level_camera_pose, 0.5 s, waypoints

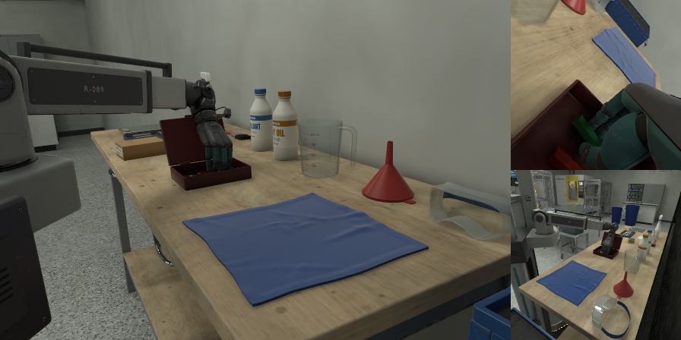R -105 288 1030, -6 100 -5, 53 -1 -85, 16, tips 17 32 122, 21 65 123, 4 62 124, -12 58 120, -28 58 108. Camera 311, -1 27 96, 100 4 0
R474572508494600495553499415016t500500500i500500500m500500500r500500500l500500500

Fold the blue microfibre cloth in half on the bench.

R478556504495600495553499415025t499495500i500504500m500506500r500509500l501510500
